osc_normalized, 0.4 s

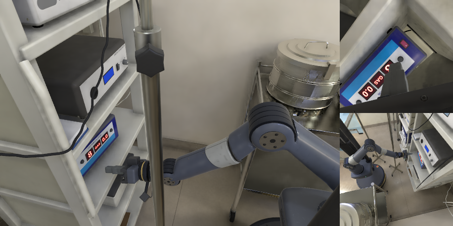R 29 779 80, -3 98 -20, -86 7 50, 0. Camera -405 453 726, 76 19 -62, 24 -97 -1

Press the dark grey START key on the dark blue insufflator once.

[-0.006, 0.026, -0.006, 0.016, -0.005, 0.009, 1.00]
